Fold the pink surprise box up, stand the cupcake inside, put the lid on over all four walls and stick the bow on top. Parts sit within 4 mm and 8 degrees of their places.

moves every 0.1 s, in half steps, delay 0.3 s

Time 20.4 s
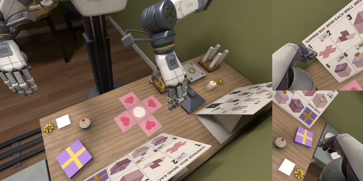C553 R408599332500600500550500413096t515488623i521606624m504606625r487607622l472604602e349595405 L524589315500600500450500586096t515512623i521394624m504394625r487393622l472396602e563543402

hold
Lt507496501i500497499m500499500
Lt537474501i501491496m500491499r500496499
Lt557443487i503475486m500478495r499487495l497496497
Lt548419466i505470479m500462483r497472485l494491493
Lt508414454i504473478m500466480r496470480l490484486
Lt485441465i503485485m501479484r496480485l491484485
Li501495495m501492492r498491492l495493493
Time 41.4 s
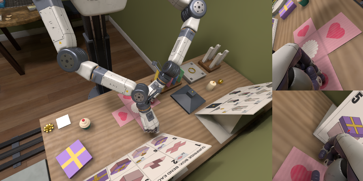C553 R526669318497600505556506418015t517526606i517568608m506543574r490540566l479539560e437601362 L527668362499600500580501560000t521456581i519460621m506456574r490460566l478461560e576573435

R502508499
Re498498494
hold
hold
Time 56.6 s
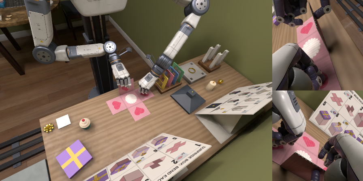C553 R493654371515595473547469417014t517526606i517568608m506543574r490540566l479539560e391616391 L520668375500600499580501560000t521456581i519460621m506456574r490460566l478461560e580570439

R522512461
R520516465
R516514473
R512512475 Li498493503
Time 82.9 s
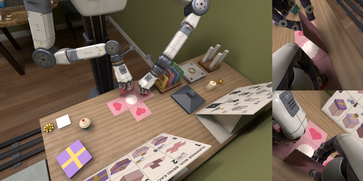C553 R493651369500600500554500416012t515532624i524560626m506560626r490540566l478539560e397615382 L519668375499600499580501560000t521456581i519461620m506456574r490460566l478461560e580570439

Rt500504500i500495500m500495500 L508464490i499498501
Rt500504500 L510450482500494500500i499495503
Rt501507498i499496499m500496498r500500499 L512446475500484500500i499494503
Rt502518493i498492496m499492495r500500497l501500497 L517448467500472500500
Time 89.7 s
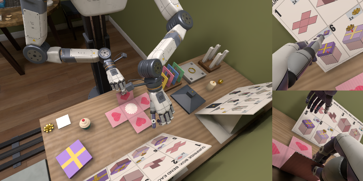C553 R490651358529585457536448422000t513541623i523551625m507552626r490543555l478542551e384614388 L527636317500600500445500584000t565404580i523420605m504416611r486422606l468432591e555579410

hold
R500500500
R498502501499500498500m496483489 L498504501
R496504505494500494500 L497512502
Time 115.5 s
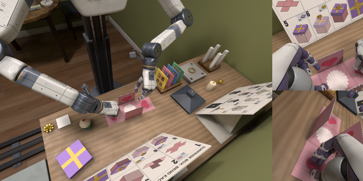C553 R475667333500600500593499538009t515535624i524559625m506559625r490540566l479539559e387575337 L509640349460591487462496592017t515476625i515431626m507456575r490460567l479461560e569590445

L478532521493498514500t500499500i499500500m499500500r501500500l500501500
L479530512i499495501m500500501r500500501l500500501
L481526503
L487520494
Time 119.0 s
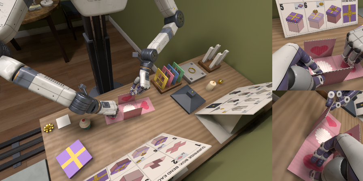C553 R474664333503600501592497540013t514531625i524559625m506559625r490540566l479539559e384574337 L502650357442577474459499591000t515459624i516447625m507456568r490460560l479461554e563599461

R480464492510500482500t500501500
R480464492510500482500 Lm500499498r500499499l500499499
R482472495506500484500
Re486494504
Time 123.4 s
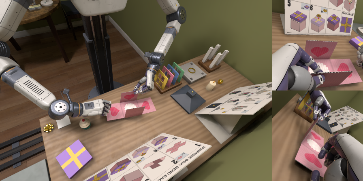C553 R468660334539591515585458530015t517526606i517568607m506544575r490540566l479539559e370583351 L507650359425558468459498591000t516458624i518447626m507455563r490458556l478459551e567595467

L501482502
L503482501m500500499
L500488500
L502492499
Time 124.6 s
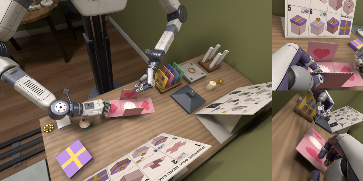C553 R468660334539591515585458531015t517526606i517568607m506544575r490540566l479539559e370583351 L507645359425557467458498591000t515457624i517447625m507455562r490458556l478459551e568594468

R501512504 L498500501500480500500
R499510503 L498500501500486500500
R500508500500498500500 L500500500500492500500
L500498500500496500500
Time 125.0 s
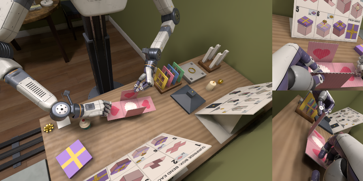C553 R468662334541590516584457533015t517526606i517568607m506544575r490540566l479539559e372585351 L507645359430558458447498585000t515457624i517447625m507455562r490458556l478459551e561601474

hold
hold
hold
R509500503501500497500
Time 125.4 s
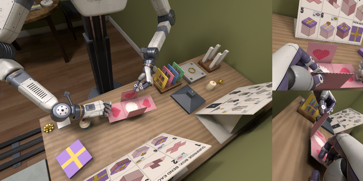C553 R468664334540590516584457533015t517526606i517568607m506544575r490540566l479539559e373586351 L507645359432558454443497582000t515457624i517447625m507455562r490458556l478459551e555604477

R518502505501500494500
R527504509
R528506510502500499500e520506494
R533504510
R530502509
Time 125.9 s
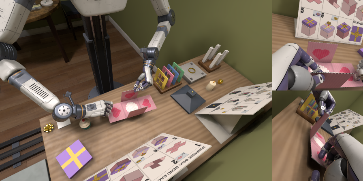C553 R470664335542589516583455533015t517526606i517568607m506544575r490540566l479539559e374587352 L507645359432558454443497582000t515457624i517447625m507455562r490458556l478459551e555604477

R521500503 L497502499
R510500501501500497500 L497504499501500497500
R503500498 L494508499501500494500
R503502498501500497500 L493512500503500493500
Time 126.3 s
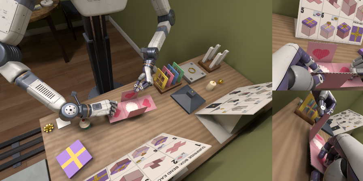C553 R476664337542589517583454533015t517526606i517568607m506544575r490540566l479539559e378589351 L507645359432558454443497582000t515457624i517447625m507455562r490458556l478459551e555604477

R505500497 L490514499504500492500
R502500496501500497500 L490514499503500491500
R502500496 L491514497503500491500
R501500497501500497500 L492512498504500492500
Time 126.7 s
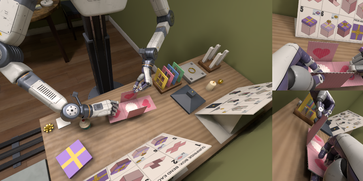C553 R477664337544588517582453533015t517526606i517568607m506544575r490540566l479539559e379590351 L506647359434561455442498582000t515457624i517447625m507455562r490458556l478459551e554605477

L492510498503500493500
L494508499
L497506499501500497500
hold
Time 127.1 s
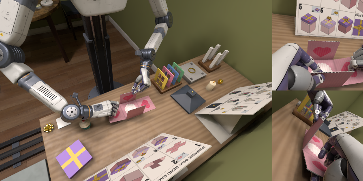C553 R478664336545587518581451533015t517526606i517568607m506544575r490540566l479539559e380590351 L504650359438565457442499582000t515457624i517447625m507455562r490458556l478459551e551607476

hold
R502502492502492499500 L500504500502500499500
R500500486502488499500 L499506498502500496500
R501490487502490499500 L496506498504500495500
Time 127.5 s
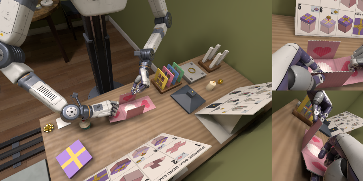C553 R478664336545587518581451533015t517526606i517568607m506544575r490540566l479539559e380590351 L504650359439566457442500582000t516457624i517447625m507455562r490458556l478459551e550607475

R502480496502496499500 L495506496504500495500
R509472503503498498500 L494508499504500495500
R514468507502500496500 L496508501
R521466510502500496500 L498508501502500496500
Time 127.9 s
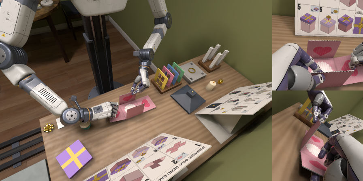C553 R478663334545587521579450537015t517526606i517568607m506544575r490540566l479539559e382591350 L503650358441568457442501582000t516457624i517447625m507455562r490458556l478459551e550608475

R527468511502500496500
R532470512502500496500e504494492
R533474514502500496500t500501500
R533478514502500496500
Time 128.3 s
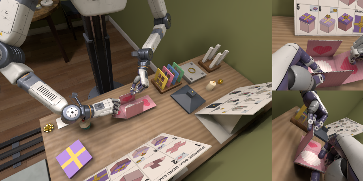C553 R481657336547585523577448536015t517526606i517568607m506544575r490540566l479539559e381589349 L503650358442570458442502582000t516457624i517447625m507455562r490458556l478459551e549608474

R529484512
R522490507
R513496506
R507500503
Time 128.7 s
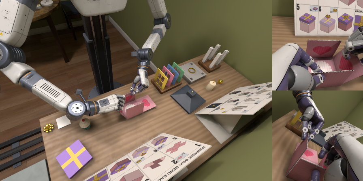C553 R487652339549584524576445536015t517526606i517568607m506544575r490540566l479539559e382589348 L503650358442570458442502582000t516457624i517447625m507455562r490458556l478459551e549608474

hold
hold
hold
R504506492499496498500
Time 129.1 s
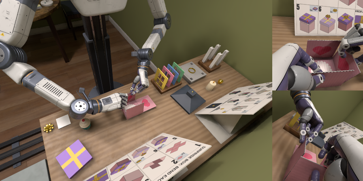C553 R490651340549584524576445536015t517526606i517568607m506544575r490540566l479539559e384589348 L503650358442570458442502582000t516457624i517447625m507455562r490458556l478459551e549608474

R506512487501494497500
R509512485501494494500
R508508487
R508504495502498496500
R508502497502500496500
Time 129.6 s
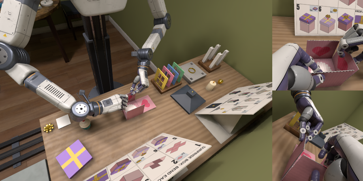C553 R490653338550583525574444537014t517526606i517568607m506544575r490540566l479539559e386590348 L503650358442570458442502582000t516457624i517447625m507455562r490458556l478459551e549608474

R513500501t499500500
R517500503m500499499
R520500508m500499499e511498495
R523502513t499501500
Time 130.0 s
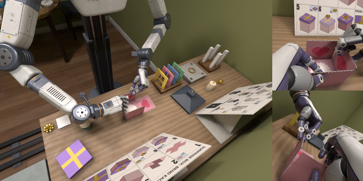C553 R492653338552581527572442538015t517526606i517568607m506544575r490540566l479539559e389592348 L503650358443570458442502582000t516457624i517447625m507455562r490458556l478459551e549608474

R523504516501500502500m500499499
R522504515499500503500m500499499
R518506512t500501500
R517506511t500501500
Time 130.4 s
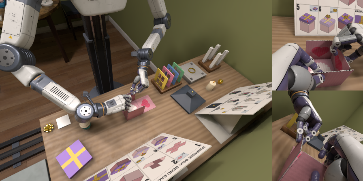C553 R496653339552581527572442537016t517525607i517568607m506544574r490540566l479539559e391591348 L503650358443570458442502582000t516457624i517447625m507455562r490458556l478459551e549608474

Rm500500501
R504502502
hold
Rt501501499m500501500
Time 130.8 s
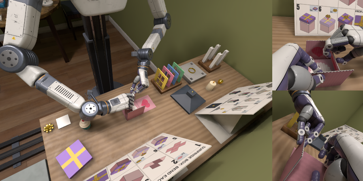C553 R499654342551582526573442538014t516526607i517568607m506543574r490540566l479539559e393592348 L503650358442570458442502582000t516457624i517447625m507455562r490458556l478459551e549608474

hold
R507502503
R517506508499498503500
R523512513498498504500
R524518515497500507500t500499500
R519522514
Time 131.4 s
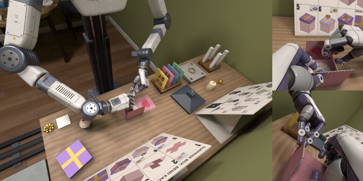C553 R500654342551582526573442538014t517527606i517568607m506544574r490540566l479539559e393593348 L503650358443570458442502582000t516457624i517447625m507455562r490458556l478459551e549608474

R517522511498500504500t500499501
R512524507498500504500
R509524503496500505500
R507522503496500505500e514498496
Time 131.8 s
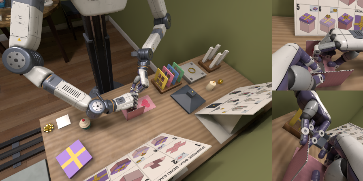C553 R504657345548584525574445539014t517526606i517568607m506544574r490540566l479539559e397594349 L503650358442570458442502582000t516457624i517447625m507455562r490458556l478459551e549608474

R504516502499500506500
R503510501498500504500
R503506501
R503504501
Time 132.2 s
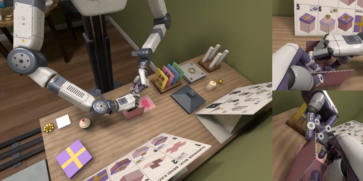C553 R505662346545586524576449540015t517526606i517568607m506544574r490540566l479539559e400595349 L503650358442570458442502582000t516457624i517447625m507455562r490458556l478459551e549608474

R503502501
Rt500499500
hold
hold
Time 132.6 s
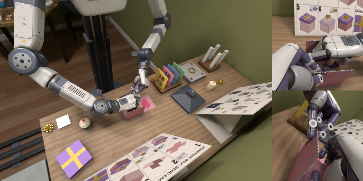C553 R506663346544587523577450540015t517526606i517568607m506544574r490540566l479539559e401595348 L503650358442570458442502582000t516457624i517447625m507455562r490458556l478459551e549608474

Rt500500501
Lt506469483i507533480
hold
hold
hold
hold
hold
hold
hold
hold
hold
hold
Rt500500499
hold
hold
hold
hold
Rt500501501
hold
hold
hold
hold
hold
hold
hold
Rt500499500
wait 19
Rt499500500
hold
hold
hold
Lt505470484
hold
hold
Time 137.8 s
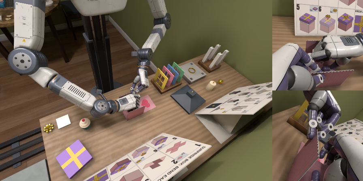C553 R506663347544587523577450541015t517526606i517568607m506544574r490540566l479539559e401595348 L503650358442570458442502582000t516457624i517447625m507455562r490458556l478459551e549608474

R499496498t501499500
R498488497
R494478494502500499500
R491472494503500498500
R487468492
R482464488t500501500
R476464482498500501500
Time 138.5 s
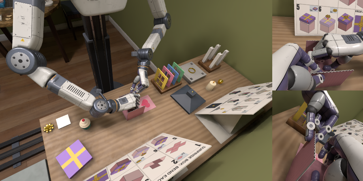C553 R505661346545586523576450540015t517526606i517568607m506544574r490540566l479539559e400594348 L503650358442570458442502582000t516457624i517447625m507455562r490458556l478459551e549608474

R472466480498500504500
R469472482497500507500
R466478481495500511500e470462476
R466482484492500517500
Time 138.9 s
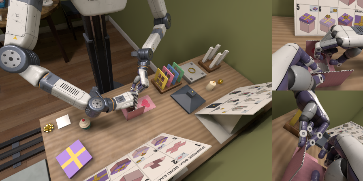C553 R502654344545586524576449540015t517526606i517568607m506544574r490540566l479539559e395590346 L503650358442570458442502582000t516457624i517447625m507455562r490458556l478459551e549608474

R468482485490500521500
R472480490488500525500
R474476493486500526500
R479472497487500528500
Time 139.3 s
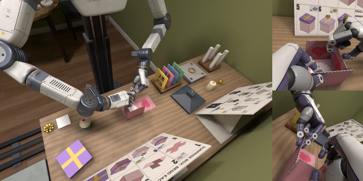C553 R495649340539590520580456542015t517526606i517568607m506544574r490540566l479539559e389583341 L503650358442570458442502582000t516457624i517447625m507455562r490458556l478459551e549608474

R483474499488500525500
R492484498492500517500
hold
hold
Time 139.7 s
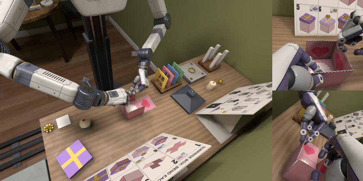C553 R489645339523597512586474545015t517526606i517568607m506544574r490540566l479539559e386572335 L503650358442570458442502582000t516457624i517447625m507455562r490458556l478459551e549608474

R500500500
R500500500
Rt500499501i500501502
Rt500494509i498508511
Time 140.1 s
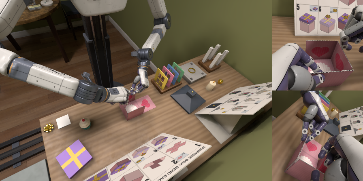C553 R488643339516598508587482545015t517526606i517568607m506544574r490540566l479539559e387567333 L503650358442570458442502582000t516457624i517447625m507455562r490458556l478459551e549608474

Rt502483517i497522517
Rt498469515i498529513
Rt499472507i500523504
Rt498480500
Rt499491499i501506499
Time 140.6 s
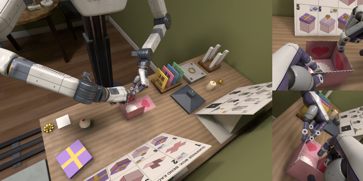C553 R488643339516598508587482545036t519514620i514586623m506544574r490540566l479539559e387567333 L503650358442570458442502582000t516457624i517447625m507455562r490458556l478459551e549608474

Rt498496499
hold
hold
hold
hold
